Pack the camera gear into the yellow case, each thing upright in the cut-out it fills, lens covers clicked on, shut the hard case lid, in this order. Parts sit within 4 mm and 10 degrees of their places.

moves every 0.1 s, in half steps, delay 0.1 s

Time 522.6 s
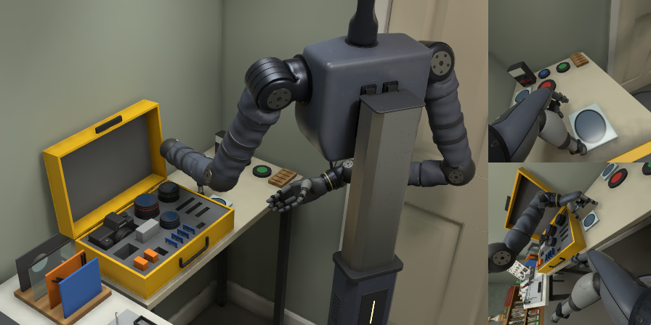C532 R531777652438509422433546558096t515488623i521606624m504606625r487607622l472604602e651743646 L476807707525595481441500419063t515506624i515400626m506456574r490460566l479461560e485743634

L489512486500504500500
L490512487501504501500
L494518494
L500524497
L501518501
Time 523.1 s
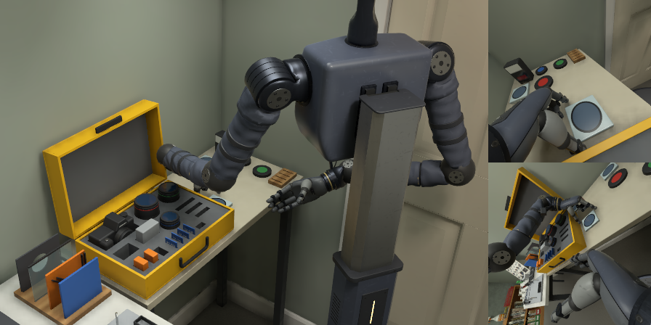C532 R531777652438509422433546558096t515488623i521606624m504606625r487607622l472604602e651743646 L474812704524595481439500421063t515506624i515400626m506456574r490460566l479461560e484742634

L500510500
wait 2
L500500500
hold
Lt500496500i500502500
Lt500488500i500509500
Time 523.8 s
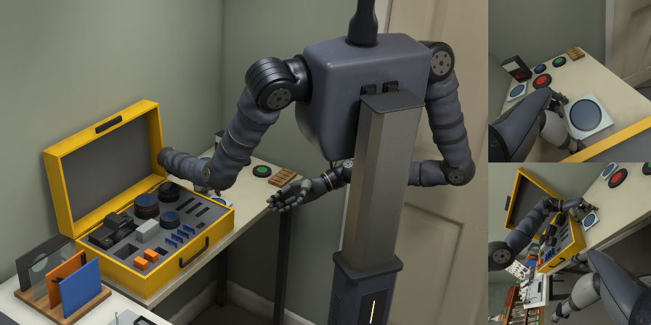C532 R531777652438509422433546558096t515488623i521606624m504606625r487607622l472604602e651743646 L474813704524595481439500421063t515506624i515400626m506456574r490460566l479461560e484742634

L499500499
L497500497t500489500i500506499
Lt500491501i500506502m500500499r500500499l500500499
Lt501480501i501520503m500500497r500500497l500500497
L500496500t501470498i502532501
